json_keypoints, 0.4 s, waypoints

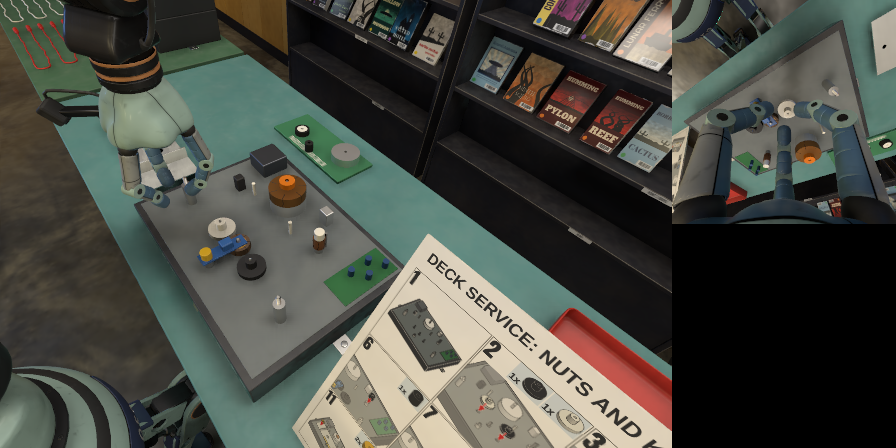R 239 105 959, 0 1 -100, 90 43 0, 27, tips 0 -22 146, 18 11 146, -19 11 146. Base. Camera 138 -286 1295, 49 45 -75, 72 -69 6
{"arm": {"points": [239.0, 103.2, 1078.6, 217.3, 94.4, 958.6, 259.8, 114.7, 958.6], "thumb": [0.0, -22.0, 146.3], "index": [18.2, 10.9, 146.0], "middle": [-18.6, 10.9, 146.2]}, "base": [0.0, 0.0, 0.000]}

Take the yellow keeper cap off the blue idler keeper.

{"arm": {"points": [234.7, 62.7, 1073.7, 210.4, 57.6, 953.7, 258.8, 68.4, 953.7], "thumb": [0.0, -22.9, 146.6], "index": [19.6, 11.8, 146.6], "middle": [-19.5, 11.4, 146.8]}}
